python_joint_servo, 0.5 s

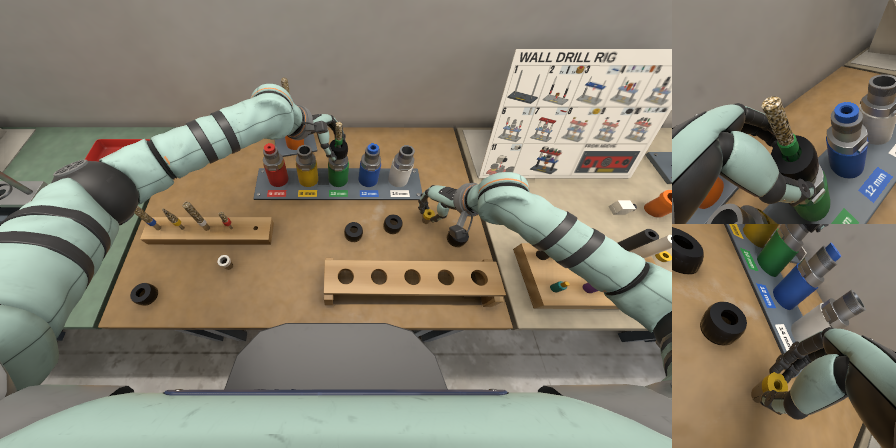R joints 22 55 -35 112 60 -63 35, 445 -227 837, 0 0 -100, 87 50 0, 17, tips 13 24 105, 21 53 106, 6 55 105. L joints 64 33 -59 79 75 -52 62, 576 -3 923, -14 -44 -89, -96 29 1, 43, tips 13 -9 105, 20 -64 106, 5 -65 106. Torso joints 285. Base. Head 0 56. Camera 106 -1 1396, 49 0 -87, 0 -100 0
right.servo_j([0.380, 0.957, -0.607, 1.958, 1.052, -1.102, 0.611])
right.gripper.move(0.017)
right.move_thumb(0.013, 0.024, 0.105)
right.move_index(0.021, 0.053, 0.106)
right.move_middle(0.006, 0.055, 0.105)
left.servo_j([1.111, 0.576, -1.034, 1.378, 1.312, -0.909, 1.088])
left.gripper.move(0.043)
left.move_thumb(0.013, -0.009, 0.105)
left.move_index(0.020, -0.064, 0.106)
left.move_middle(0.005, -0.065, 0.106)
torso.move(0.285)
base.move(0.000, 0.000, 0.000)
head.move(0.000, 0.979)

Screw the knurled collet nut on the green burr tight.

right.servo_j([0.380, 0.959, -0.607, 1.959, 1.054, -1.103, 0.611])
right.gripper.move(0.002)
right.move_thumb(0.014, 0.040, 0.100)
right.move_index(0.019, 0.046, 0.104)
right.move_middle(0.006, 0.046, 0.101)
left.servo_j([0.980, 0.253, -0.877, 1.486, 0.708, -1.877, 2.555])
left.gripper.move(0.047)
left.move_thumb(0.013, -0.009, 0.104)
left.move_index(0.020, -0.067, 0.105)
left.move_middle(0.005, -0.067, 0.106)
